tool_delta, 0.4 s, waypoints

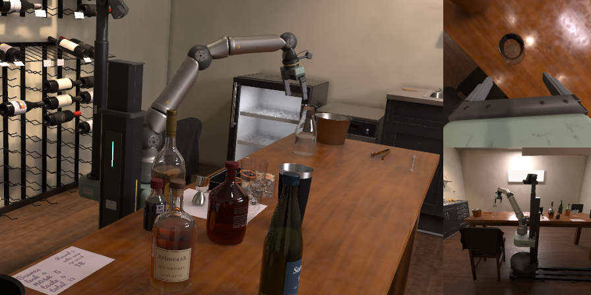R 336 302 2273, 28 95 12, 46 -2 -89, 110. Base. Camera 1331, 2 24 97, 100 -8 0

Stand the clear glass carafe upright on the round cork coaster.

R560490528497509516500 B500500500
